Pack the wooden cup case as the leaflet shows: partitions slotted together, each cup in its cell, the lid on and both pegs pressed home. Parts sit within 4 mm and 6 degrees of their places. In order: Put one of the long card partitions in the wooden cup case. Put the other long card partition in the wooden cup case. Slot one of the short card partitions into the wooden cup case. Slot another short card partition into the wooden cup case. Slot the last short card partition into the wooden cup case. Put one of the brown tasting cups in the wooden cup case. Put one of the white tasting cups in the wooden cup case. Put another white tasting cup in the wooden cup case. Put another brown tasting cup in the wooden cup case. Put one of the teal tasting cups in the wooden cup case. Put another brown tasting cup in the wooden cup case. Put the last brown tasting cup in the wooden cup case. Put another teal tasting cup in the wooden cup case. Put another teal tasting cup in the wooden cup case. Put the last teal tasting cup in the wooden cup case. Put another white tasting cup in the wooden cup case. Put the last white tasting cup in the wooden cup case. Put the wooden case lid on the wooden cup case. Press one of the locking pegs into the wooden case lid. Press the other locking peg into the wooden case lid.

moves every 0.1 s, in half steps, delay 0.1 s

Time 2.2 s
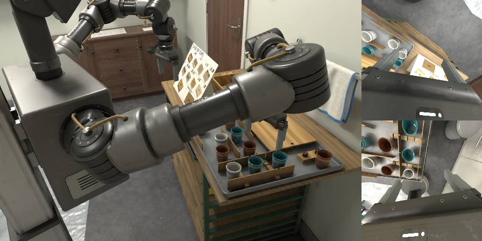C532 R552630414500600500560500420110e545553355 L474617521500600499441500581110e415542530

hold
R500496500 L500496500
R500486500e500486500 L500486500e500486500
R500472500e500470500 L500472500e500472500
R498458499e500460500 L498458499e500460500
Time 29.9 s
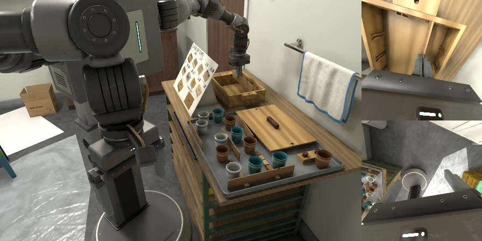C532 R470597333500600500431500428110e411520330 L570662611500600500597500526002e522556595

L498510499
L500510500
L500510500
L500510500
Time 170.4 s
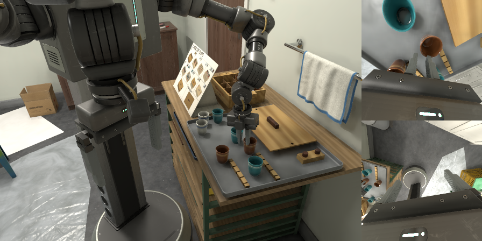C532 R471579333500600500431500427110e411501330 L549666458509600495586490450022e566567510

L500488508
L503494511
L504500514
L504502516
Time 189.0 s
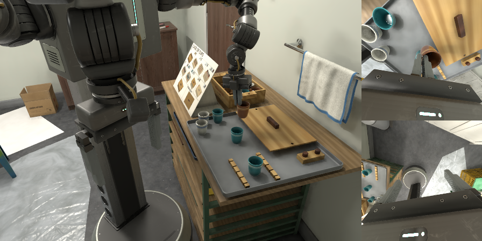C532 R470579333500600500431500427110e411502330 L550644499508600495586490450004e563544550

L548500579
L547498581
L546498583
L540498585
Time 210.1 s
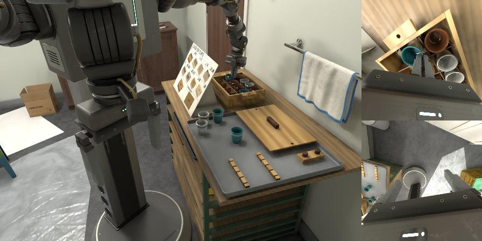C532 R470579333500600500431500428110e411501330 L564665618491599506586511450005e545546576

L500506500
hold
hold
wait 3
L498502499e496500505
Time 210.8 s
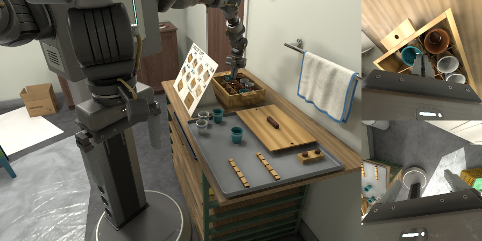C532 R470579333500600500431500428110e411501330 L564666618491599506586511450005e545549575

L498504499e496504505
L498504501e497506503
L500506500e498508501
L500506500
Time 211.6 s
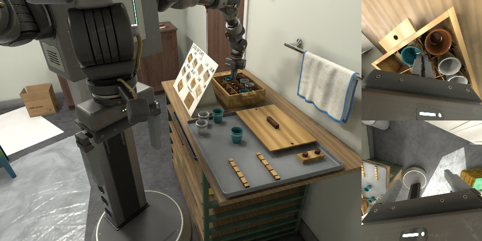C532 R470579333500600500431500428110e411501330 L563668618491599506586511450005e544551575

hold
L500502500500500500514
L500502500500500500510
hold
hold
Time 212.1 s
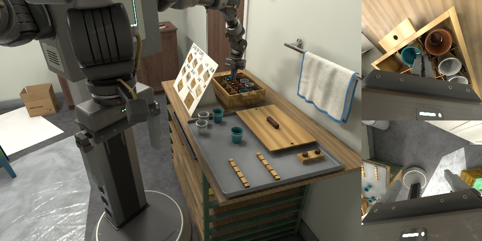C532 R470579333500600500431500428110e411501330 L563668618491599506586511450009e544552575

hold
hold
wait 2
L500490500
L499478502
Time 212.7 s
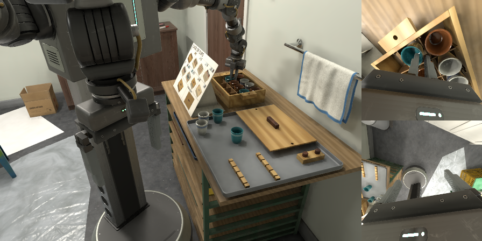C532 R470579333500600500431500428110e411501330 L563668618491599506586511450015e544552575

L499468502
L498464499
L499456496
L501452488
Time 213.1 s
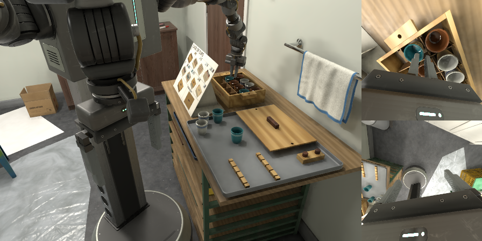C532 R470579333500600500431500428110e411501330 L563662618491599506586511450015e544544578

Re500502500 L503458468e484444520
L505468447
L506480431
L512494418
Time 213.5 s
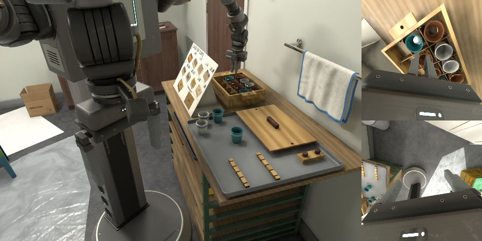C532 R470579333500600500431500427110e411501330 L564654612491599506586511450015e540532582

L512502412
L512502410498500501504
L509500407
L506498402500500500500
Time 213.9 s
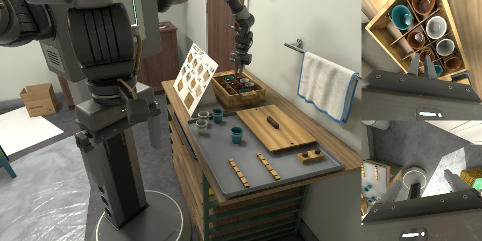C532 R470579333500600500431500428110e411501330 L566653593491599506586511450015e540529582

L506498402
L508498404
L509500407
L509500407
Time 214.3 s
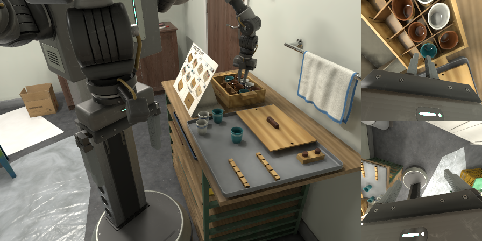C532 R470579333500600500431500428110e411501330 L568652572491599506586510450019e542531581

L506500408
L502502409
L498502408
L495500405
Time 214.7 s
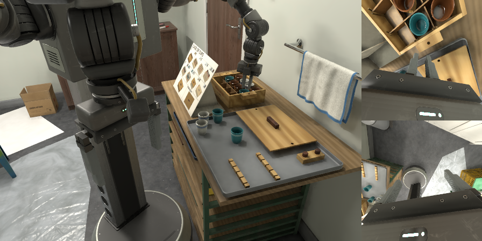C532 R470579333500600500431500428110e411501330 L569653552491599506586510450019e546537576

L490500405
L486502406
L482502411
L480502413500500500504e528530454
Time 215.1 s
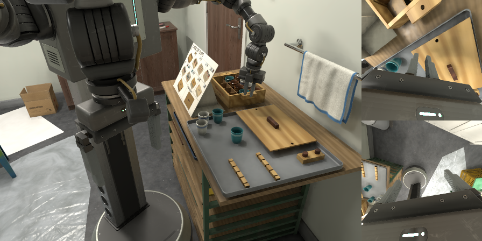C532 R470579333500600500431500428110e411501330 L567653532491599506586510450019e551544569

L477504416e527528450
L476504418
L475504424
L474504426
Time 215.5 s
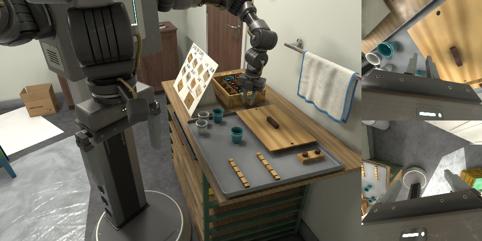C532 R470579333500600500431500428110e411501330 L563653513491599506586510450023e557550559

L475502430
L474502432
L477500437500500500503
L480500442
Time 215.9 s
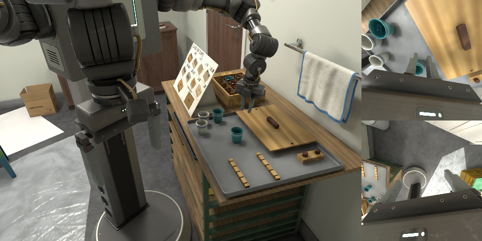C532 R470579333500600500431500428110e411501330 L557654498491599506586510450023e561557547

L482502447
L483504451e512512453
L485508454500500500496e514506452
L485512458e512504453
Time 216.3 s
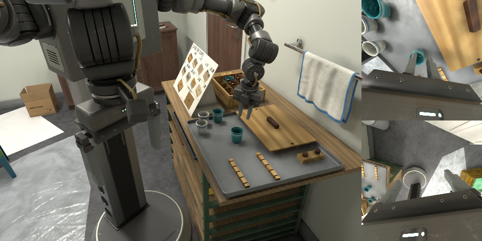C532 R470579333500600500431500428110e411501330 L553655486491599506586510450026e564561537

L488520469e506510464
L494530479
L497534491
L499532498
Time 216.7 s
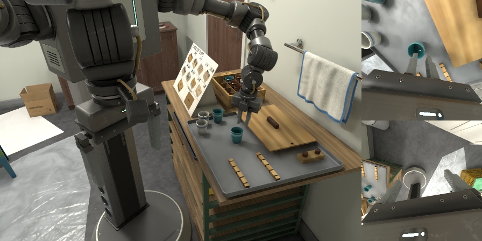C532 R470579333500600500431500428110e411501330 L551659479491599506586511450022e565564529

L499530502
L501526498
L501522498
L500518500
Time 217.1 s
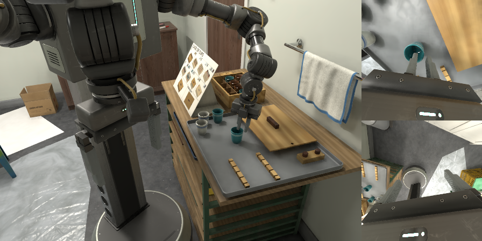C532 R470579333500600500431500427110e411501330 L551666478491599506586511450022e564567527

L498514499
L498512499
hold
L500502500
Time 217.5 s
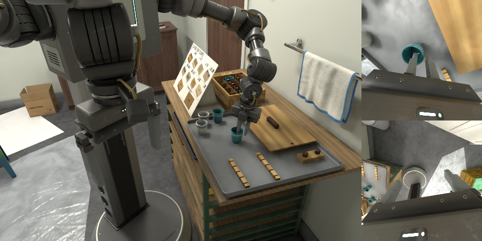C532 R470579333500600500431500428110e411501330 L551669478491599506586511450022e563569526

hold
hold
L500500500500500500478
hold
hold
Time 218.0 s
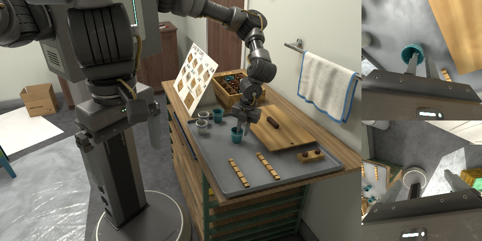C532 R470579333500600500431500428110e411501330 L551669478491599506586510450018e563570526

hold
hold
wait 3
L500490500
L500478500
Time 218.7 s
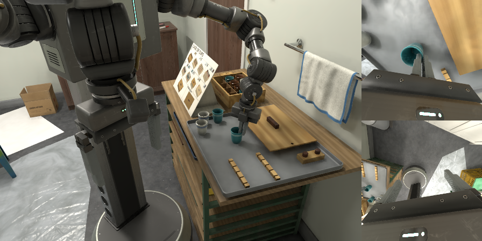C532 R470579333500600500431500428110e411501330 L551669478491599506586511450005e563570526

L498468499
L500462500
L500456500
L499450502
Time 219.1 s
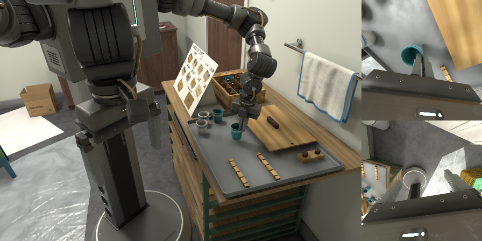C532 R470579333500600500431500428110e411501330 L551663478492599506586510450005e564567527

L500442500e514454502
L503436505e518438501
L510444524e513440520
L515456546e502454549
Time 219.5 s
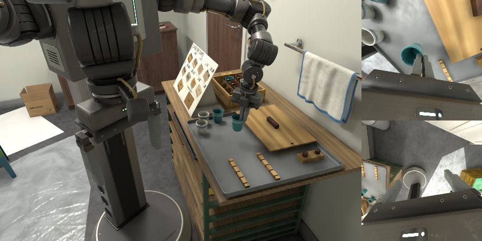C532 R470579333500600500431500428110e411501330 L551651478492600505586510450005e567557529

L523474569e490466570
L529492586
L532498591
L530500588
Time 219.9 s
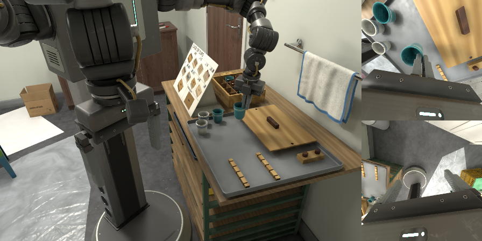C532 R470579333500600500431500428110e411501330 L557645495491599506586510450005e564548547

L528500588
L528498590
L527498591
L526500589
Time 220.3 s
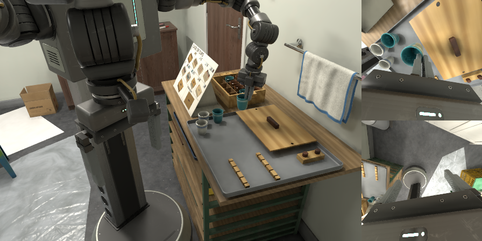C532 R470579333500600500431500428110e411501330 L562645512491599506586511450005e558544559

L521502592
L514500592
L508496594
L501496594
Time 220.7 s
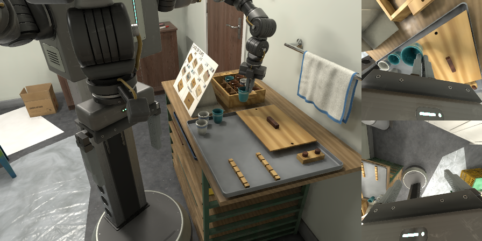C532 R470579333500600500431500428110e411501330 L567645532491599506586511450005e551539571

L493496594
L487494594
L480496588
L477498585
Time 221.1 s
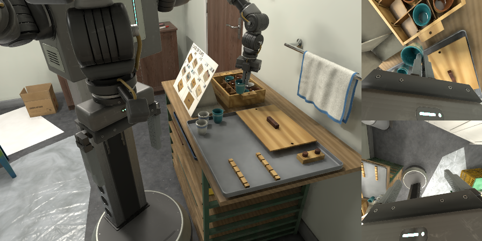C532 R470579333500600500431500428110e411501330 L566645552491599506586510450005e542532580

L477500579e464478529
L475500576e465482527
L474500574
L475500570
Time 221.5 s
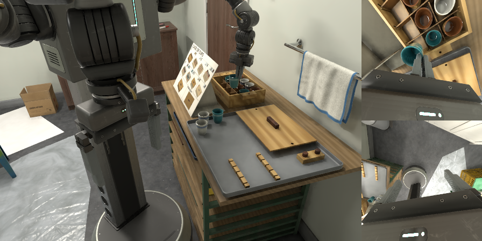C532 R470579333500600500431500428110e411501330 L561645570491599506586510450005e534527587

L478502568
L481500565
L479498563
L480500559
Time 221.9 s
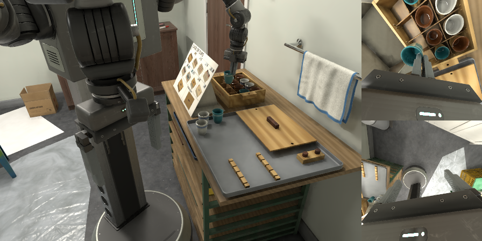C532 R470579333500600500431500428110e411501330 L556645585491599506586510450005e529523590

L485508552
L487516542
L493528525
L497538510
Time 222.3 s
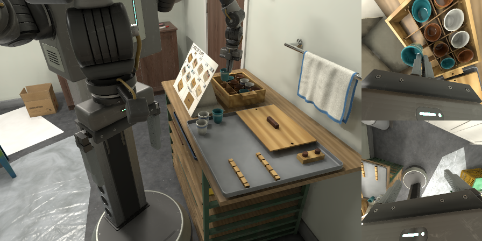C532 R470579333500600500431500428110e411501330 L552647596491599506586510450005e528523591

L501540502
L500538500
L498536499
L498532501
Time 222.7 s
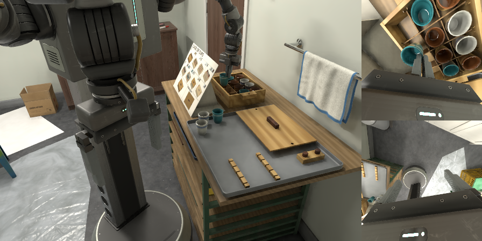C532 R470579333500600500431500428110e411501330 L552655597491599506586510450005e533528588

L498528501e527518481
L498524499
L498520499
L500518500
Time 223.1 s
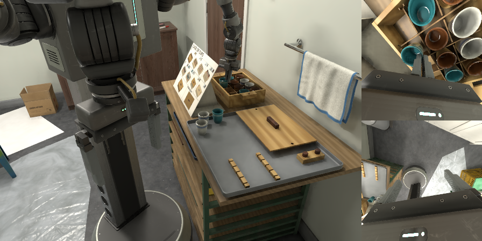C532 R470579333500600500431500428110e411501330 L552662598491599506586510450005e538533584

L500514500
L498510499
L498506499
hold
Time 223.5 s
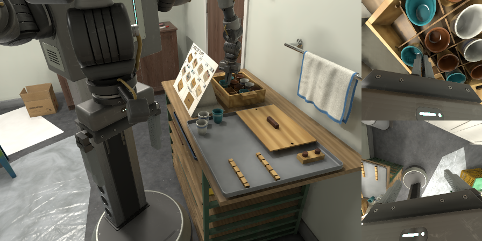C532 R470579333500600500431500428110e411501330 L552665597491599506586510450005e541536582

hold
hold
L500500500
L500504500
L500506500
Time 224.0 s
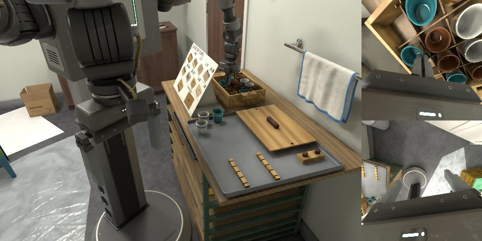C532 R470579333500600500431500428110e411501330 L552666598491599506586510450005e541536581

L498508499
L498508499
L500508500
L500506500
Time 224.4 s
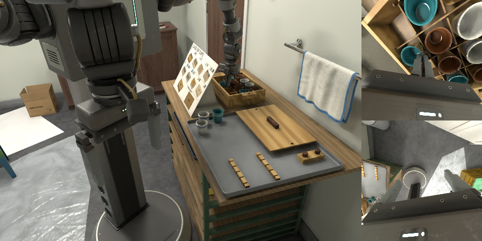C532 R470579333500600500431500428110e411501330 L552668597491599506586510450005e542538580

L498504499
L500500500
hold
hold
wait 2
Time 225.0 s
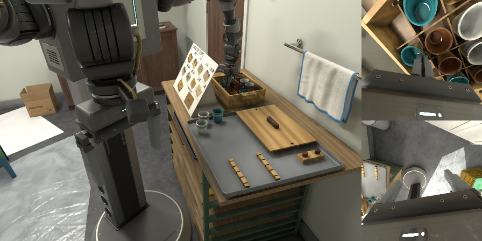C532 R470579333500600500431500428110e411501330 L552668598491599506586511450005e543539579

hold
L500500500500500500514
L500500500500500500510
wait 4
L498490499
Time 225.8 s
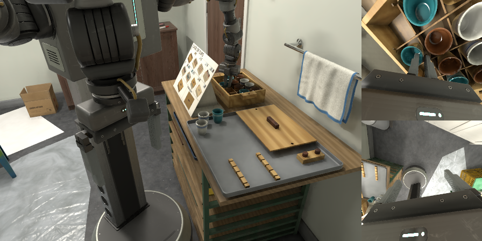C532 R470579333500600500431500428110e411501330 L552668598491599506586511450015e543539579

L499478498
L499468498
L498464499e482466518
Re500496500 L501456498e480460517
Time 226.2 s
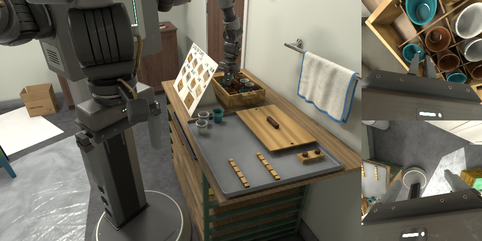C532 R470579333500600500431500428110e411501330 L552664597491599506586511450015e540535582

L502450492e476458518
L506460473
L513472450
L520486431
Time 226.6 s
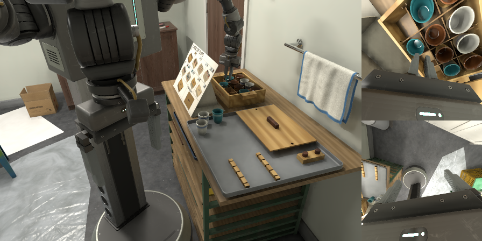C532 R470579333500600500431500427110e411501330 L552655595491599506586511450015e535527586

L525496424
L531500415
L532498413499500502505
L533498410
